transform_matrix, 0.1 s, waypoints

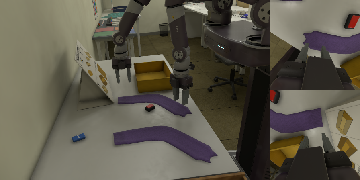R 552 -166 100, 0 0 -100, 100 -7 0, 47. L 302 35 60, 0 0 -100, 51 -86 0, 45. Base. Camera 540 873 556, -4 -89 -45, -99 8 -8
right matrix: 0.073 0.997 -0.004 0.552 0.997 -0.073 -0.002 -0.166 -0.002 -0.004 -1.000 0.100; gripper: 0.047
left matrix: 0.858 0.513 -0.004 0.302 0.513 -0.858 0.003 0.035 -0.002 -0.004 -1.000 0.060; gripper: 0.045
base: 0.000 0.000 0.000

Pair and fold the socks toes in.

right matrix: 0.078 0.997 -0.006 0.557 0.997 -0.078 -0.003 -0.139 -0.004 -0.005 -1.000 0.077
left matrix: 0.859 0.512 0.000 0.304 0.512 -0.859 0.006 0.038 0.003 -0.005 -1.000 0.047
